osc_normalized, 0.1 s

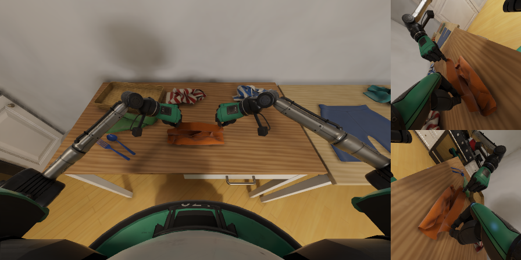R 455 -117 911, 29 4 -96, -1 100 4, 0, tips 16 38 125, 17 52 126, 6 45 63, -10 43 56, -22 42 51. L 455 89 906, 29 -4 -96, 2 100 -4, 0, tips 14 -43 125, 17 -53 126, 6 -45 63, -10 -43 56, -22 -42 51. Base. Head 0 52. Camera 95 0 1376, 58 0 -82, 0 -100 0

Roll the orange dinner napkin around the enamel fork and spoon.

[-0.041, -0.003, -0.009, -0.002, -0.041, 0.003, 1.00, 0.000, 0.000, 0.000, 0.000, 0.000, 0.000, 0.000, 0.000, 0.000, 0.000, 0.000, 0.000, 0.000, 0.000, 0.000, -0.029, 0.002, -0.009, -0.008, -0.042, 0.009, 1.00, 0.000, 0.000, 0.000, 0.000, 0.000, 0.000, 0.000, 0.000, 0.000, 0.000, 0.000, 0.000, 0.000, 0.000, 0.000, 0.000, 0.000, 0.000, 0.000, 0.000]
